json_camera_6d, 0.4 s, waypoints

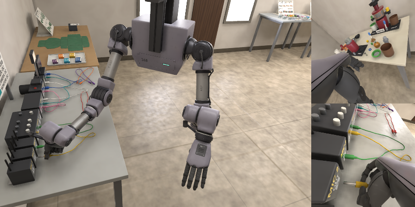R -535 270 1075, -33 92 23, -1 -24 97, 2, tips 16 33 108, 22 55 110, 5 45 62, -12 44 55, -28 40 50. L 132 263 820, -6 82 57, 36 -52 78, 96, tips 15 12 123, 26 -106 124, 5 -106 125, -16 -106 122, -40 -102 103. Base. Camera 897, 6 -82 -57
{"right": {"position": [-0.535, 0.270, 1.075], "rotation": [-0.945, -0.316, -0.085, -0.006, -0.242, 0.970], "gripper": 0.002, "thumb": [0.016, 0.033, 0.108], "index": [0.022, 0.055, 0.110], "middle": [0.005, 0.045, 0.062], "ring": [-0.012, 0.044, 0.055], "little": [-0.028, 0.040, 0.050]}, "left": {"position": [0.132, 0.263, 0.820], "rotation": [-0.932, -0.252, 0.259, 0.356, -0.516, 0.779], "gripper": 0.096, "thumb": [0.015, 0.012, 0.123], "index": [0.026, -0.106, 0.124], "middle": [0.005, -0.106, 0.125], "ring": [-0.016, -0.106, 0.122], "little": [-0.040, -0.102, 0.103]}, "base": [0.000, 0.000, 0.000]}

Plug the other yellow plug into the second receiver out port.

{"right": {"position": [-0.544, 0.269, 1.073], "rotation": [-0.947, -0.303, -0.110, -0.037, -0.237, 0.971], "gripper": 0.001, "thumb": [0.018, 0.042, 0.104], "index": [0.021, 0.047, 0.105], "middle": [0.005, 0.045, 0.062], "ring": [-0.012, 0.044, 0.055], "little": [-0.028, 0.040, 0.050]}, "left": {"position": [0.132, 0.263, 0.820], "rotation": [-0.933, -0.252, 0.258, 0.356, -0.517, 0.779], "gripper": 0.096, "thumb": [0.015, 0.012, 0.123], "index": [0.026, -0.105, 0.124], "middle": [0.005, -0.106, 0.125], "ring": [-0.016, -0.106, 0.122], "little": [-0.040, -0.102, 0.103]}, "base": [0.000, 0.000, 0.000]}
